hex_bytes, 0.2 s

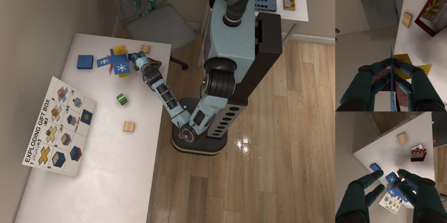R -108 996 948, -38 89 -23, 81 20 -55, 30, tips 18 -23 131, 19 23 131, -19 24 131, -19 -23 131. L -138 1106 737, -44 45 78, 2 87 -50, 0, tips 19 6 130, 19 -4 130, -19 -4 129, -19 6 130. Base. Camera 2118, 2 93 37, 100 -2 0

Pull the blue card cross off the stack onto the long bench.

800800800800800800BAA800800800800800800800800800800800800800800800800800800FFF80080080080080080080D7F081680D807803800800800
